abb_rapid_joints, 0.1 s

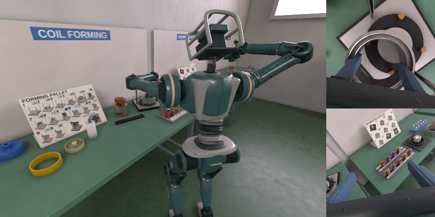R joints 33 137 -4 133 -79 35 49, 404 -320 444, 88 0 -47, 1 -100 0, 110. L joints 86 36 -90 78 -108 88 94, 582 248 101, 15 20 -97, 78 -62 0, 78. Torso joints 365. Base. Camera -675 419 599, 88 -21 -43, -23 -97 2
T_ROB_R: MoveAbsJ [33.3,137.2,-3.7,133.3,-78.8,34.7,48.6], vmax, fine, tool0;
T_ROB_R: g_MoveTo 110.0;
T_ROB_L: MoveAbsJ [85.5,35.5,-89.5,77.6,-107.6,88.1,94.4], vmax, fine, tool0;
T_ROB_L: g_MoveTo 77.5;
Set_torso [364.7];
Set_base [0.0,0.0,0.0];

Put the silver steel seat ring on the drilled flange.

T_ROB_R: MoveAbsJ [33.9,137.0,-4.1,133.6,-78.8,34.8,48.4], vmax, fine, tool0;
T_ROB_L: MoveAbsJ [86.1,32.9,-89.1,71.1,-107.5,87.6,90.5], vmax, fine, tool0;
T_ROB_L: g_MoveTo 110.0;
Set_base [-0.3,0.0,0.0];
